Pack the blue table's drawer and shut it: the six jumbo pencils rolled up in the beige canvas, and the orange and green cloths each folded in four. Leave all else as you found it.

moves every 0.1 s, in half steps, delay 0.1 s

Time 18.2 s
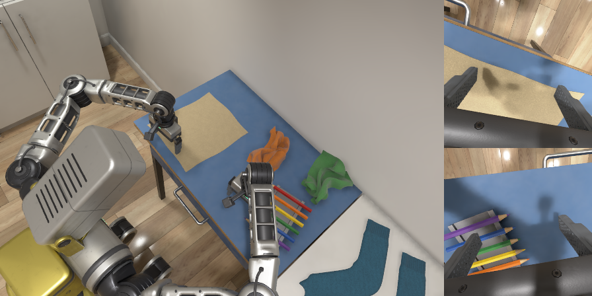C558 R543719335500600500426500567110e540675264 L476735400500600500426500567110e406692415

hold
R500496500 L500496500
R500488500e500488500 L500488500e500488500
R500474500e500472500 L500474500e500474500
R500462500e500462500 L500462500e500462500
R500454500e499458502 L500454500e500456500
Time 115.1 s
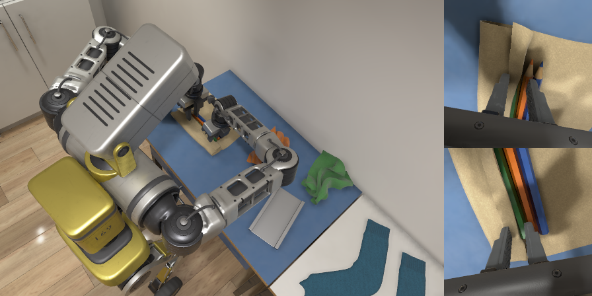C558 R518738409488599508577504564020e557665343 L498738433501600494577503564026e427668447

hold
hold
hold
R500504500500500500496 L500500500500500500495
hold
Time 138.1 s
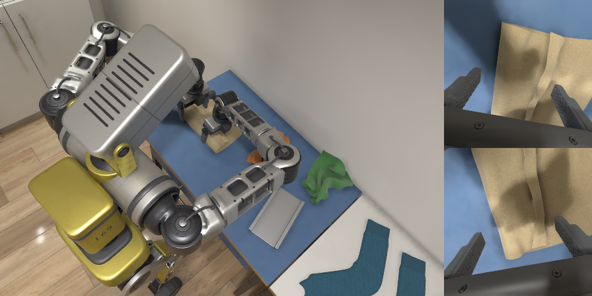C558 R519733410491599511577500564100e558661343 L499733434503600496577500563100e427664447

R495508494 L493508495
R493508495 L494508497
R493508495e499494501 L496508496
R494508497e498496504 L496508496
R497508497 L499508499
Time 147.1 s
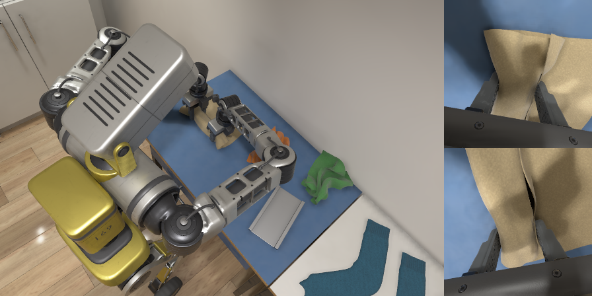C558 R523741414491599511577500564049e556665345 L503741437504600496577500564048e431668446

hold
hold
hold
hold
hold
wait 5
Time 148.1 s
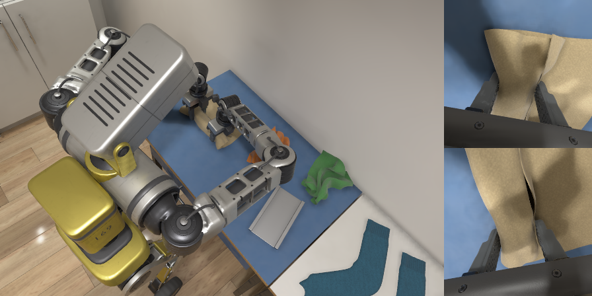C558 R523741414491599511577500564048e556665345 L503741437504600496577500564048e431668446

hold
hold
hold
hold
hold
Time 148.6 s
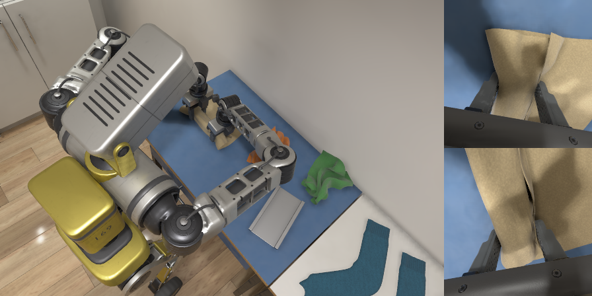C558 R523741414491599511577500564048e556665345 L503741437503600496577500564049e431668446

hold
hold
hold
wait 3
L501502501
L501502501500500500507
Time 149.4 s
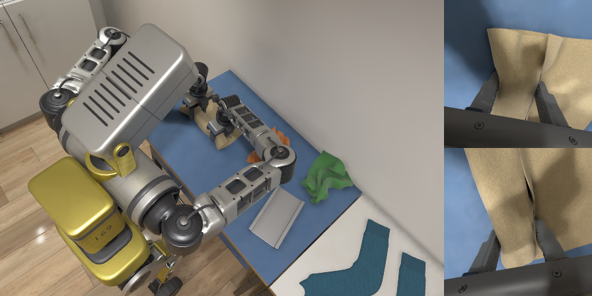C558 R523741414491599511577500564048e556665345 L503741437503600496577500564049e432668446

L503500500500500503500
L504500502500500503509
L503502503497500503500
L501504501497500503503
L503504503497500503500
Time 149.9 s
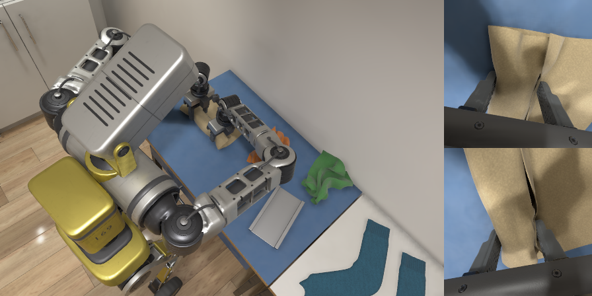C558 R523741414491599511577500563048e556665345 L503741438501600494577503564060e433668445

L503504503497500503505
L503504503
L503506503499500501506
L504506504
L504506504500500503505
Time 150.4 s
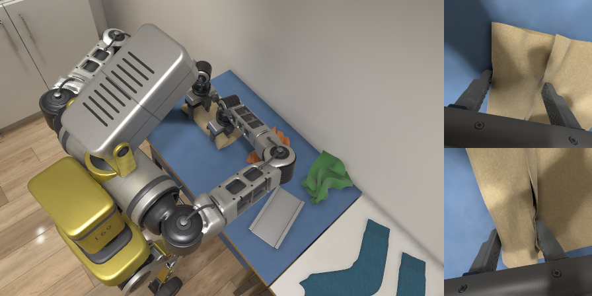C558 R523741414491599511577500563048e556665345 L505741438500600493577505564071e435668445

L503506506
L503506506500500500503
L503506506
hold
hold
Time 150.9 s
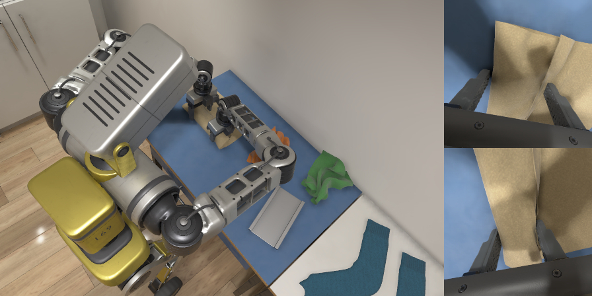C558 R523741414491599511577500563048e556665345 L506741439500600493577504564078e436669445

hold
R500502500499500501500 L501504501500500500500
R501502501497500503497 L501504501503500497500
R501504501497500506500 L500504503506500495500
R500504500495500507500 L500502503505500493500
R501504499496500504500 L503500503505500493500
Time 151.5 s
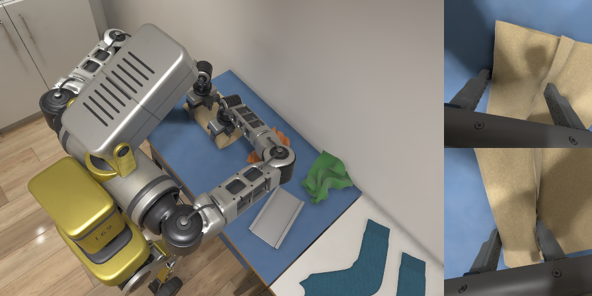C558 R523741414488599509578504563047e556666345 L506741439503600496577500563079e434668445

R501504501497500503500 L501500501504500496500
R500504500497500503500
hold
hold
L500500500500500500497
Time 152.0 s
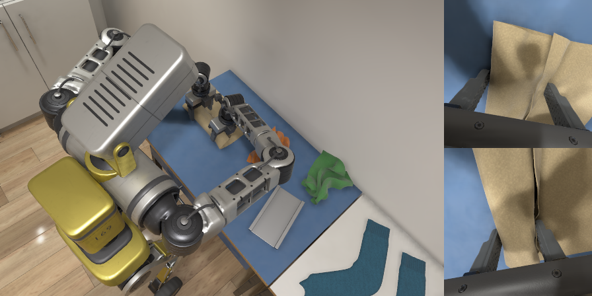C558 R523741414486599507577507563047e555667345 L506741440506600498577497563079e433668445

L499500499
L497500497500500500497
hold
L497500500501500499497
L496500498
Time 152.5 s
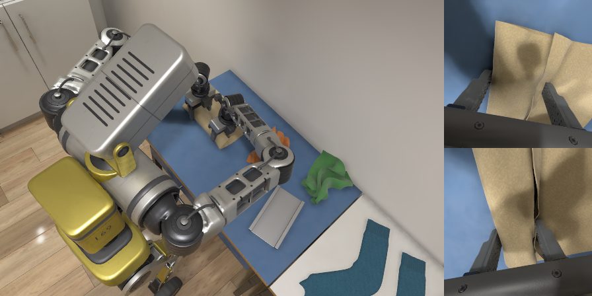C558 R523741414486599507577507563047e555667345 L506741439506600498577496563073e433668445

L497500497500500500497
L499500499
L499500499500500500497
L496500498
L496500498500500500497
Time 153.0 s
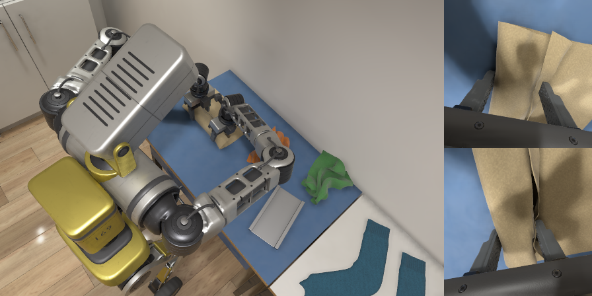C558 R523741414486599507577507563047e555667345 L505741439506600499577496563064e432668446

hold
L499502499500500500497
L497502497
L497500497500500500497
L497500497
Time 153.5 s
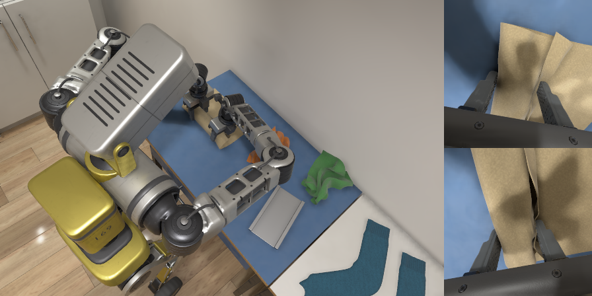C558 R523741414486599507577507563047e555667345 L504741438507600499577495563055e431668446

L497500497500500500497
hold
L499502499500500500497
L496502498
L496502498500500500497
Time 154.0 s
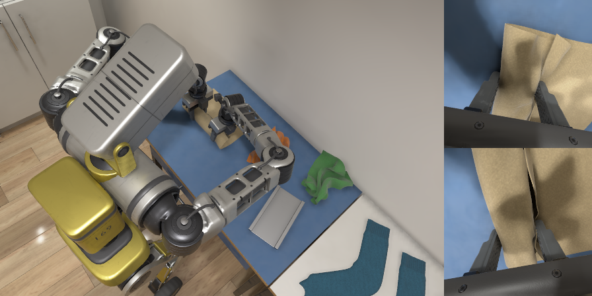C558 R523741414486599507577507563047e555667345 L504741438507600499577495563050e430668446

hold
L500502500
L500502500500500500497
hold
hold
hold
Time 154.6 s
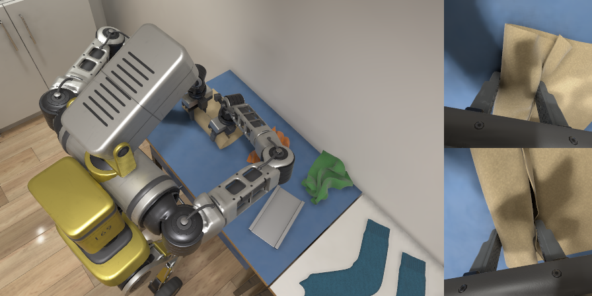C558 R523741414486599507577507563047e555667345 L503741437507600500577495564048e430668446

hold
R501504499501500499496 L500502500499502501500
R501502499503500497510 L500502500496502504500
R503500500502500496500 L500502500494500505500
R501498501502500496497 L500502500494500508500
L500504500494500508500
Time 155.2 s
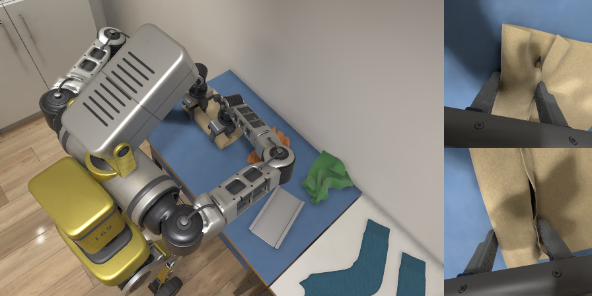C558 R523741414488599508577504564054e556666345 L503741437503600496577500563048e432668446

R503498503 L500504500494500508500
L499504499495500507500
R503500503 L500504500495500507500
R503500503
L499506499
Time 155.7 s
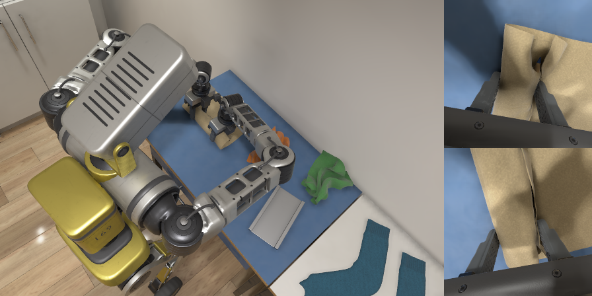C558 R524741414488599508577504564054e556666345 L504741437498600492577507564048e435669445

hold
hold
hold
R501502501500500500503
R501506501499500501505
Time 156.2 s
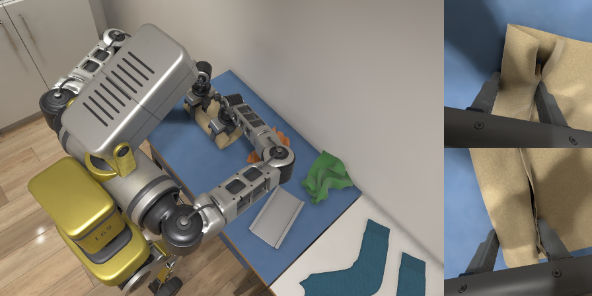C558 R524741414488599508577504564056e556666345 L503741437498600492577506564048e435669445

R501506501
R501504501499500501505
R504506502
R506506503499500501506
R506506503
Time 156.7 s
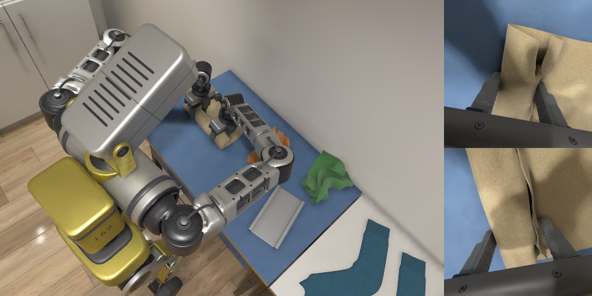C558 R524741415488599508577505564070e555666346 L503741437498600492577506564048e435669445

R506506503500500500505
R506506503
R506506503499502501503
R506504503
R504506502499500501500
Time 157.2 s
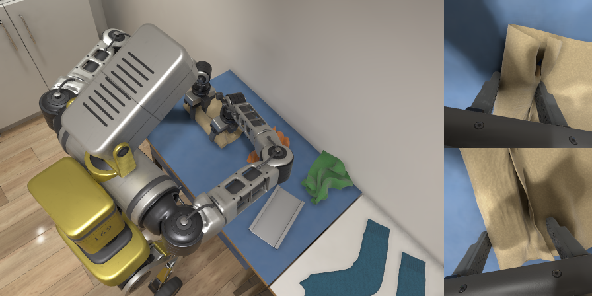C558 R526741416488599508577505563078e555667346 L503741437498600492577506564048e435669445

hold
hold
hold
hold
hold
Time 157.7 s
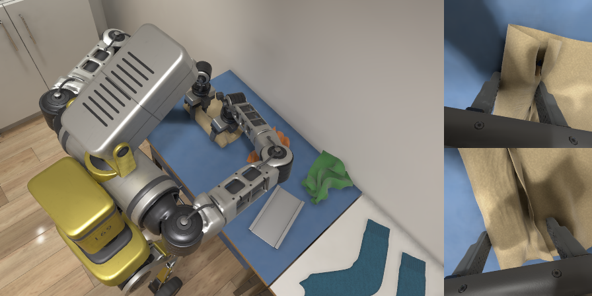C558 R526741416488599508577504564078e555667346 L503741437498600492577506564047e435669445

hold
hold
R503504500503500497500
R503502500506500495497
R503500500506500492500 L497506500499502501497
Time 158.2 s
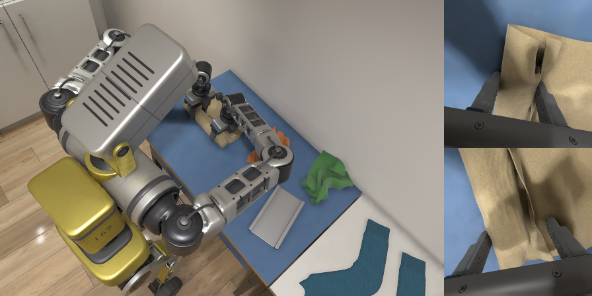C558 R526741416490599510577501564075e555666345 L503741437498600492577506564048e435669445

R503498500506502492500
hold
R501500501501500499500
R501502501
R501502501500500500503
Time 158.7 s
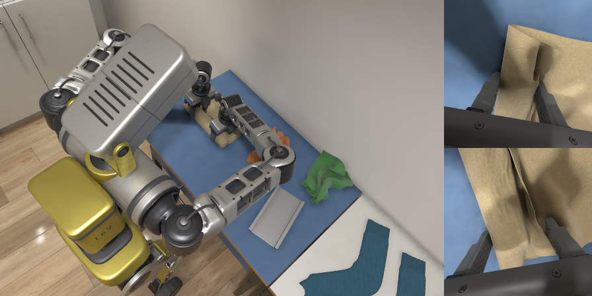C558 R526741416494599513577496563075e556665345 L503741437498600492577506564047e434669445

hold
hold
R499500501500500500497
hold
R499500499500500500497
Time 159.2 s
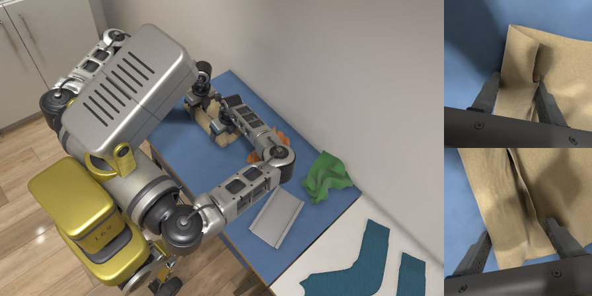C558 R526741416493599513577497563075e556665345 L503741437498600492577506564047e434669445

R499500499501500499497
R499500499500500497497
R497500497499500499497
R497500497500500500497
R499502499500500500497
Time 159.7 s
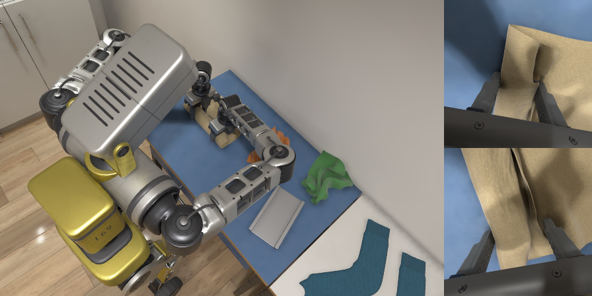C558 R525741415494599513577496563068e556665345 L503741437498600492577506564047e434669445

R499502499500500500497
R496500498500500500497
R497500497500500500497
R499500499500500500497
R499500499501500499497
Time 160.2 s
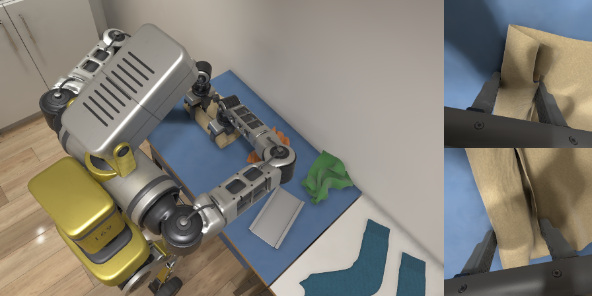C558 R525741415494599513577496563061e556665345 L503741437498600492577506564047e434669445

R496500498501500499497
R496502498500500500497
R499502499500500500497
R499500499500500500497
R499500499500500500497
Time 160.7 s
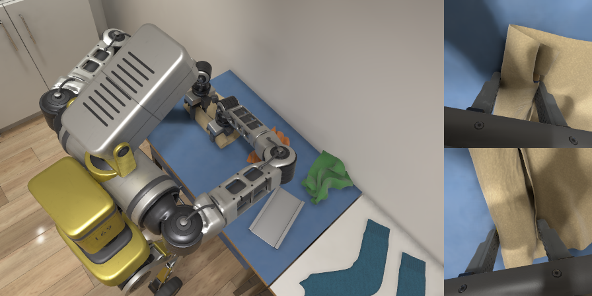C558 R524741414495599514577495563053e556664344 L503741437498600492577506564047e434669445

R496500498500500500497
hold
R496500498500500500497
hold
R500500500500500500497
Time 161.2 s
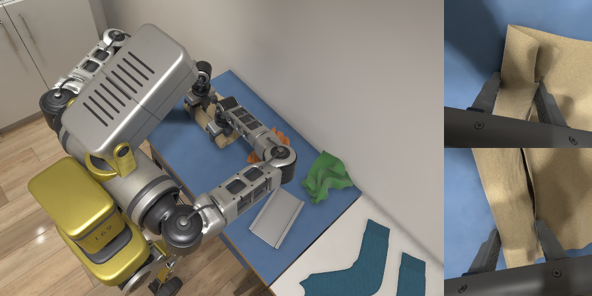C558 R523741414495599514577495563049e556664344 L503741437498600492577506563047e434669445

hold
hold
R497500500499498501500 L497506497497500503500
R496500498497498506500 L494504497494500505500
R496498498492500510500 L492502494491500511500
R496498496488500514500 L489502491490500512500
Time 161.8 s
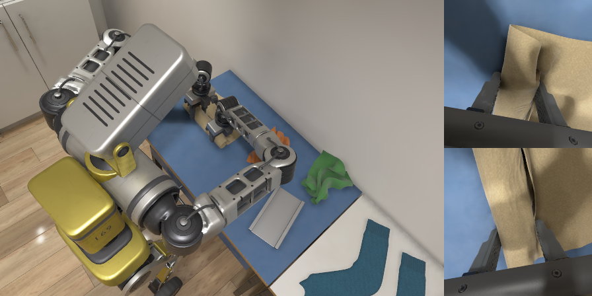C558 R523741413491599511577500563048e556665344 L503741437495599489577511563047e435669445

R496498496488500514500 L488500490488500514500
R494498497488500514500 L486500488488500516500
R494498497489500515500 L486500488489502515500
R496496496489500515500 L486500488488502514500
R495496494488502514500 L488500487487502515500
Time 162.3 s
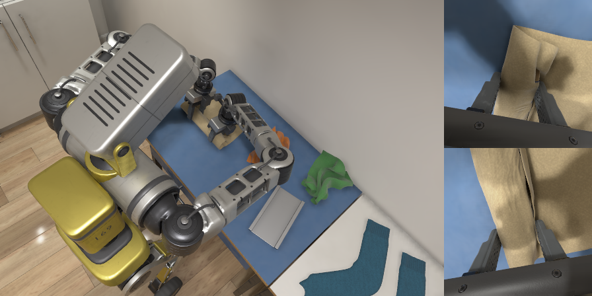C558 R521740412477597499575518563048e555668346 L500739435483596480574526562047e439669444

R493498493488502514500 L486500488487502515500
R490498492488502514500 L486500488488502514500
R490498492488502514500 L486500488488502514500
R490498492488500514497 L486500488485502513500
R489500491488500514500 L489500488485502513500
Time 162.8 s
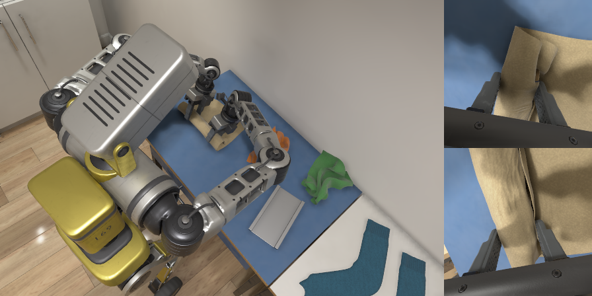C558 R518738409464593488572535560047e553671347 L497738432472591470570541559047e443671442

R489500491488502514500 L489500488488502514500
R489500491488502514500 L489500488488502514500
R489500491488502514500 L489500488488502514500
R489502491487500515500 L488500490488502514500
R489502491487500515500 L488502490488500514500
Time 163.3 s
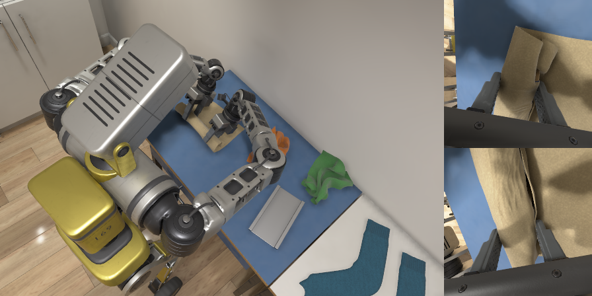C558 R515737407452585478566551555047e551675349 L494737430461583461564555553047e447672440

R489502491488502514500 L489502488487500515500
R488502490487502515500 L489502488487502515500
R488502490487502515500 L488502490488502514500
R489502491488500514497 L488502490487500512500
R489502491487500515500 L488502490488500514500e517504489
